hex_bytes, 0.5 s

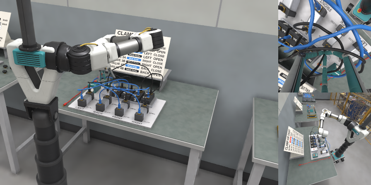R -164 825 1557, 11 98 19, -98 8 18, 3, tips 0 -8 200, 5 3 199, -8 5 200. Base. Camera 1803, 2 48 87, 100 -5 0

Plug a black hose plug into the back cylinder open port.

8238178AA75E811823FFF800800800800800800800800800800800800
